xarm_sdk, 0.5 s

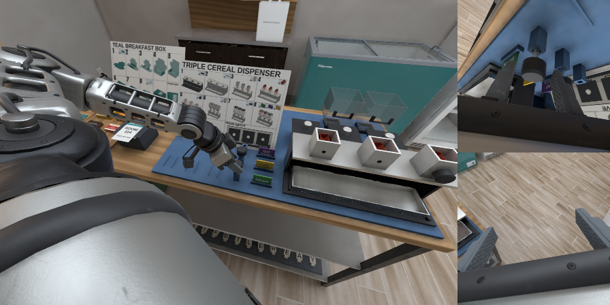R 414 -356 462, 77 -36 -53, -18 -92 36, 110. L 363 292 98, 47 -26 -85, 48 88 0, 50. Base. Head 45 46. Camera 97 57 512, 49 49 -72, 71 -71 0
right.set_servo_cartesian([413.6, -355.6, 461.9, 146.0, -50.1, 16.3])
right.set_gripper_position(850)
left.set_servo_cartesian([362.9, 291.6, 97.7, -180.0, 32.1, 151.1])
left.set_gripper_position(383)
base.move(0.0, 0.0, 0.0)
head.move(45.0, 46.0)

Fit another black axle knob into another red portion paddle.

right.set_servo_cartesian([413.7, -355.7, 461.9, 146.0, -50.1, 16.3])
left.set_servo_cartesian([365.5, 290.1, 91.6, -180.0, 32.1, 151.2])
